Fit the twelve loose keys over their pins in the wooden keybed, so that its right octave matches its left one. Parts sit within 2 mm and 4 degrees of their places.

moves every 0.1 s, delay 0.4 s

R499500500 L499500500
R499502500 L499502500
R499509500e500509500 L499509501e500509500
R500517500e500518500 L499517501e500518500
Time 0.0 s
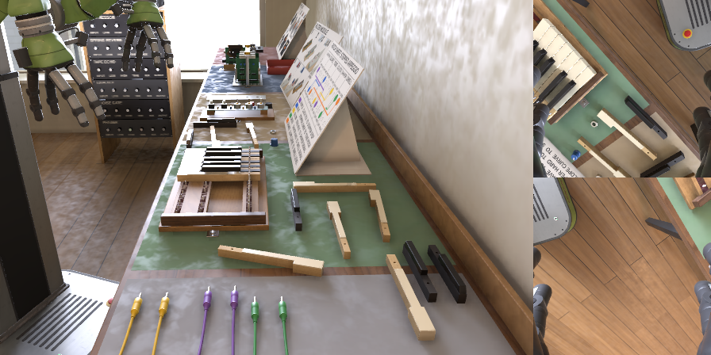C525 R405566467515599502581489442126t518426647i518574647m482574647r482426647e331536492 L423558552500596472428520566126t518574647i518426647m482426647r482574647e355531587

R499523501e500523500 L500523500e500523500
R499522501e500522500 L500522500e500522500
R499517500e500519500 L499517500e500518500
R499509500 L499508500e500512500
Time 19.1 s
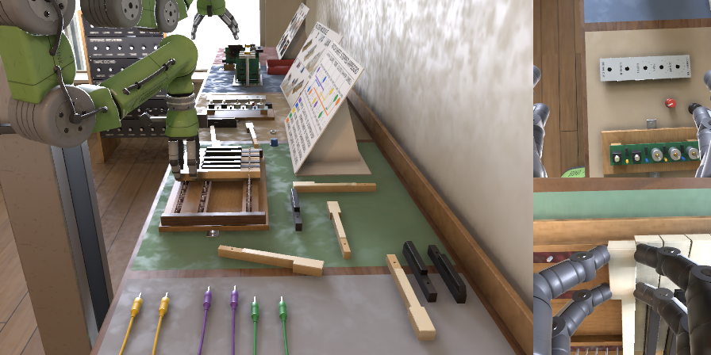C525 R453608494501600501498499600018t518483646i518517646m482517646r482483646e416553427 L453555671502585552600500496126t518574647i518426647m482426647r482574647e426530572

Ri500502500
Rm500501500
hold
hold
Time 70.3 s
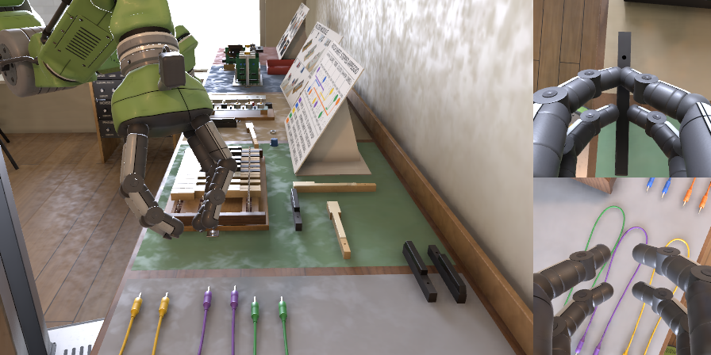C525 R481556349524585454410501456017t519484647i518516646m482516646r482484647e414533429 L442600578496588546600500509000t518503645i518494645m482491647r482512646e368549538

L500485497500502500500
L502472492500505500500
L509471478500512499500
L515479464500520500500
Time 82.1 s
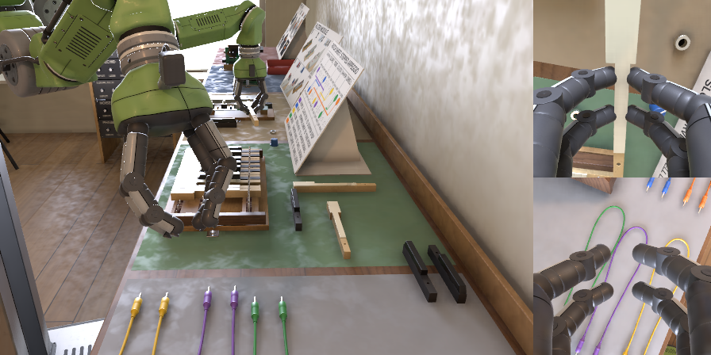C525 R481556350524585454410501457017t519484647i518516646m482516646r482484647e414533429 L485595580501600500597499526005t518510646i518489646m482489646r482509646e412538554

L490500444500480500500
L490500444499480500500
L489500444499480501500
L490500445499480501500
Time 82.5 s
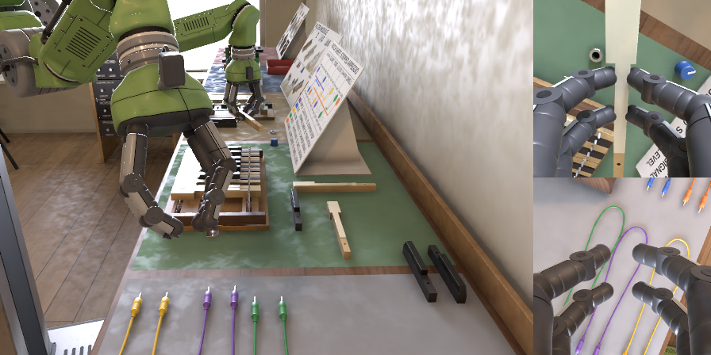C525 R481556349523585454410501457017t519484647i518516646m482516646r482484647e414533429 L482593557500600501586499552005t518510646i518489646m482489646r482509646e406542545

L490500445499480501500
L490500446500480500500
L490499445500480500500
L490499445499481500500
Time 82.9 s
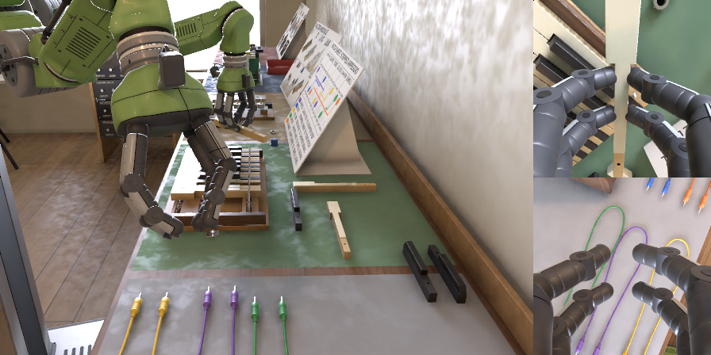C525 R481556349524585454410501457017t519484647i518516646m482516646r482484647e414533429 L478594534499600502567499574005t518510646i518489646m482489646r482509646e402545537

L491498444499481500500
L491499445499480501500
L491499445499480501500
L491499446499480500500
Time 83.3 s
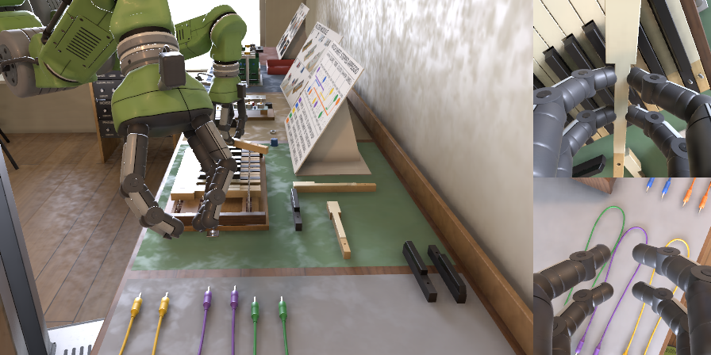C525 R481556349523585454410501456017t519484647i518516646m482516646r482484647e414533429 L475594511499600502543499590005t518510646i518489646m482489646r482509646e402547530

L490501446499480500500
L490504449499482500500
L493512464499487500500
L496519481499493500500
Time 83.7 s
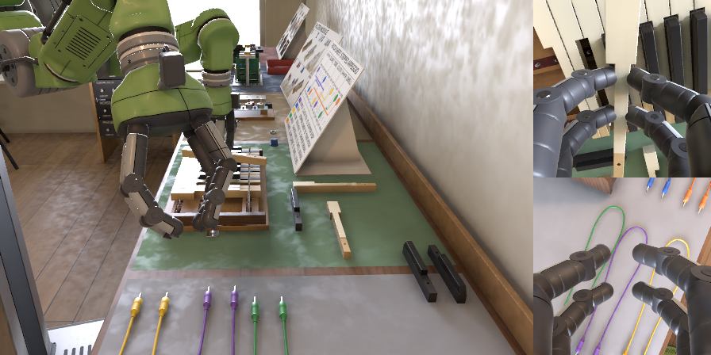C525 R481556349523585454410501456017t519484647i518516646m482516646r482484647e414533429 L472594488497600502516499599005t518510646i518489646m482489646r482509646e405548521

L498515494
hold
hold
L499499501499500499500
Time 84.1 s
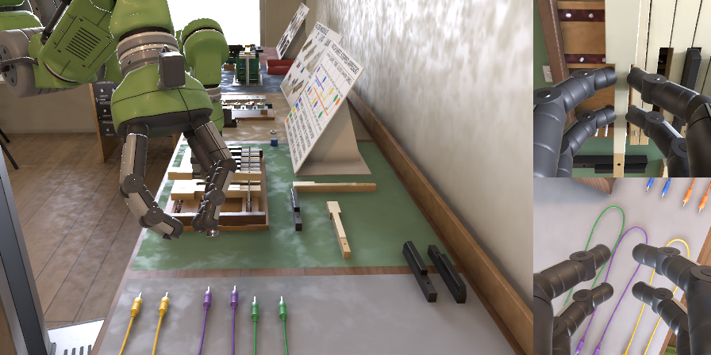C525 R481556349524585454410501456017t519484647i518516646m482516646r482484647e414533429 L469599472497600501496499600005t518510646i518489646m482489646r482509646e407548514

hold
hold
L499502500
L498505500
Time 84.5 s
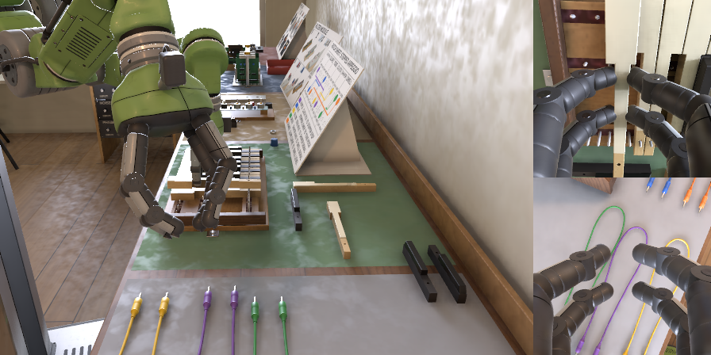C525 R481556349524585454410501456017t519484647i518516646m482516646r482484647e414533429 L469600472497600500496500600005t518510646i518489646m482489646r482509646e407549514

L498506501
L499506501
L499504502
L498502503
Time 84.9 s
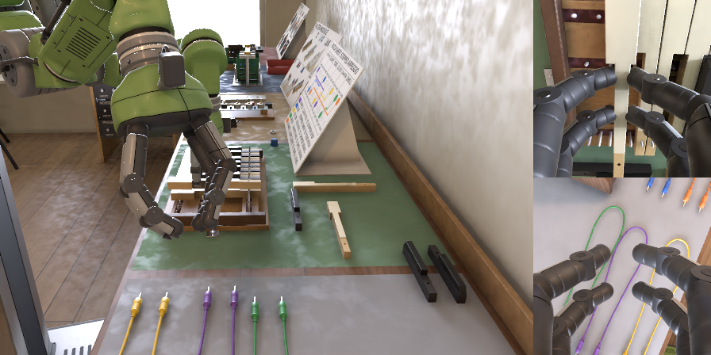C525 R481556349524585454410501456017t519484647i518516646m482516646r482484647e414533429 L469601471497600500496500600005t518510646i518489646m482489646r482509646e406550514

L498502502
L498503500
L499504500
L499505500
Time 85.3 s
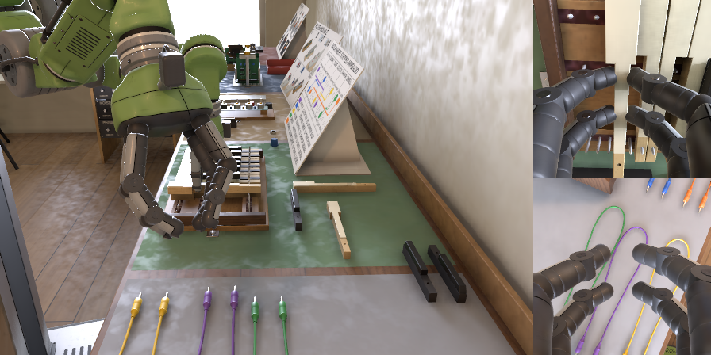C525 R481556349524585454410501456017t519484647i518516646m482516646r482484647e414533429 L469603472497600500496500600005t518510646i518489646m482489646r482509646e406550515

L499505501500500499500
L499503501500500497500
hold
hold
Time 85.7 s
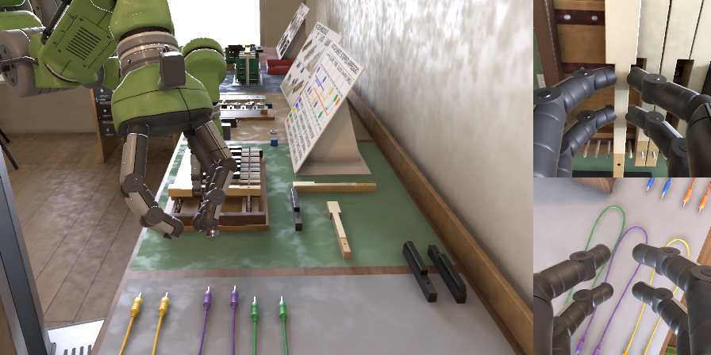C525 R481556349524585454410501456017t519484647i518516646m482516646r482484647e414533429 L469605472497600500496500600005t518510646i518489646m482489646r482509646e406551515

hold
hold
Lt500478487i500534479m500532480r500467479
Lt500492497i500513495m500512495r500488495
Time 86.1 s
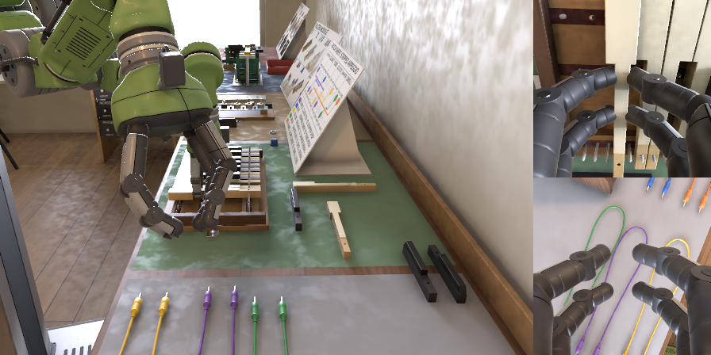C525 R481556349524585454410501456017t519484647i518516646m482516646r482484647e414533429 L469606472500600500496500600005t518510646i518489646m482489646r482509646e405552515

Lt500501500i500500501m500500501r500500501
Lt500501500i500499500m500499500r500501500
Lt500501499i500499499m500499499r500501499
Lt500501499i500498499m500499499r500501499
Lt500502499m500499499r500502499
Lm500499500
Lt500501500i500499500r500503500
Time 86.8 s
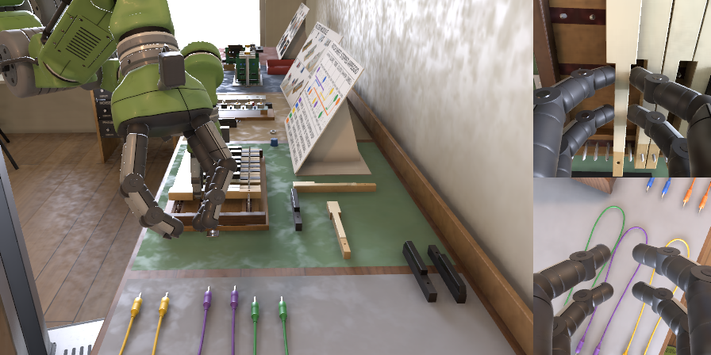C525 R481556349524585454410501456017t519484647i518516646m482516646r482484647e414533429 L469606472500600500496500600009t518513646i518487647m482486647r482512647e405552515

Lt500501501i500499500
Li500499500
Lt500501501i500499500m500499501
hold
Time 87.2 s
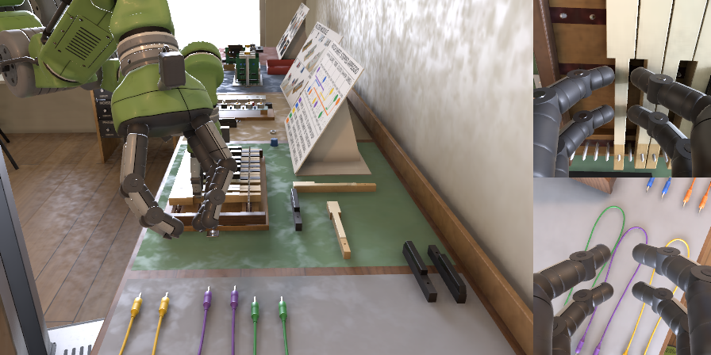C525 R481556349524585454410501456017t519484647i518516646m482516646r482484647e414533429 L469606472500600500496500600013t518514645i518486646m482485646r482514646e405552515

L499497501t500504500i500496500m500496500r500504500
L499484503500502500500t500506500i500494500m500494500r500506500
L498472507500505500500m500495500
L497472524500514500500
L496481542500525500500
L496491553500533500500
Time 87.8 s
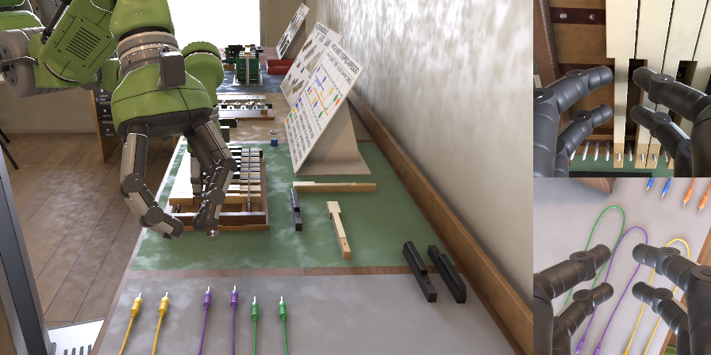C525 R481556349524585454410501456017t519484647i518516646m482516646r482484647e414533429 L469605472500600500496500600019t518518646i518483646m482483646r482517646e405551515

L496497556500536500500
L497500557501536500500
L497500557501536500500
L497500557501537500500
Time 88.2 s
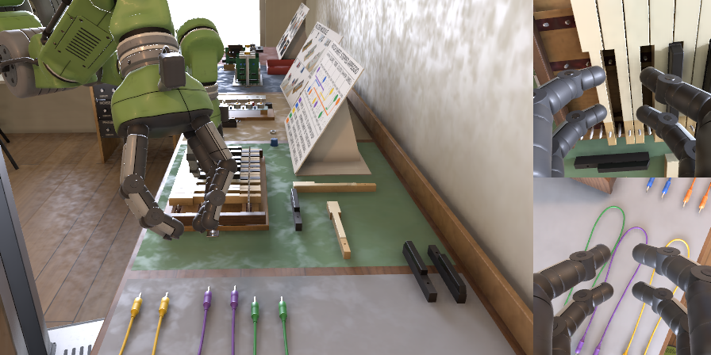C525 R481556349524585454410501456017t519484647i518516646m482516646r482484647e414533429 L468595483501600499521501598027t518522646i518479647m482479647r482521646e401551522

L497500556502537500500
L497500557502537500500
L496500558501536500500
L496500558501536500500
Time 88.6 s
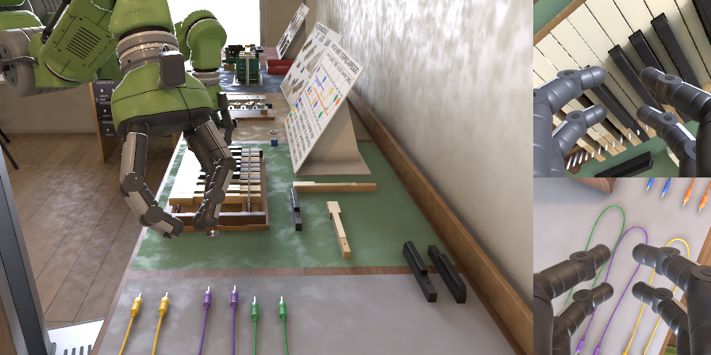C525 R481556349524585454410501456017t519484647i518516646m482516646r482484647e415533429 L467595506501600499567501574027t518522646i518478647m482479647r482521646e394550532

L496500557501536500500
L496500557501537500500
L496500557501537500500
L496500557501536500500
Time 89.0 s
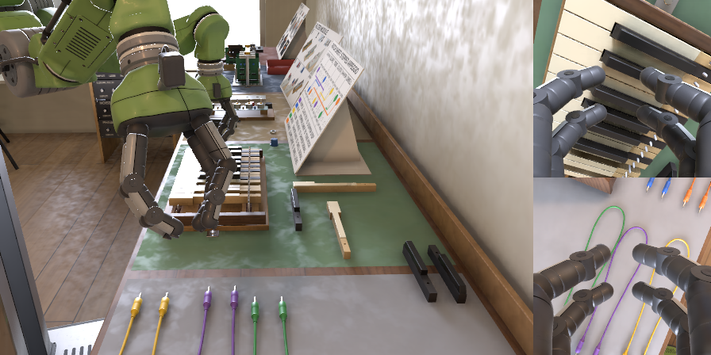C525 R481556349524585454410501456017t519484647i518516646m482516646r482484647e415533429 L466595529500600499595500531027t518522646i518478647m482479647r482521646e390548538

L497500556501536500500
L497499556501536500500
L496499555501536500500
L496499556501536499500
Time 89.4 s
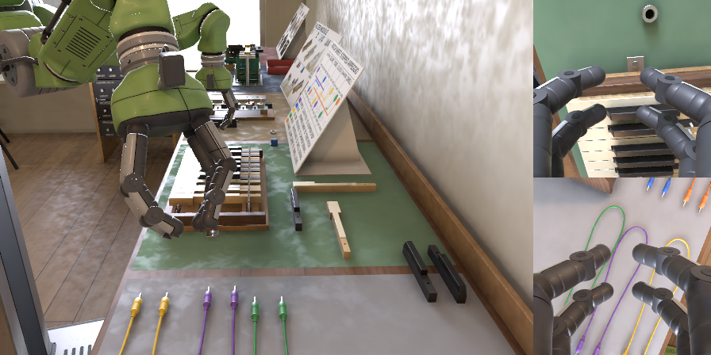C525 R481556349524585454410501456017t519484647i518516646m482516646r482484647e415533429 L464595552500600499598500479027t518522646i518478647m482479647r482521646e389545542

L496499557501536499500
L497499557501536500500
L497500556501536500500
L497502556501536500500
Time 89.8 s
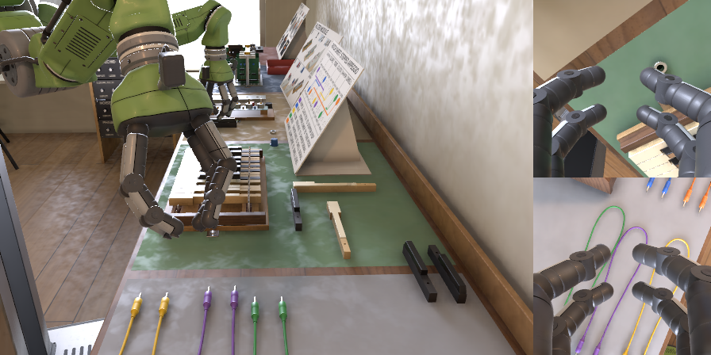C525 R481556349524585454410501456017t519484647i518516646m482516646r482484647e415533429 L462595575499600499575500433027t518522646i518478647m482479647r482521646e393541549

L497506553501534499500
L498515537501524499500
L498522519501512499500
L498516507501505500500
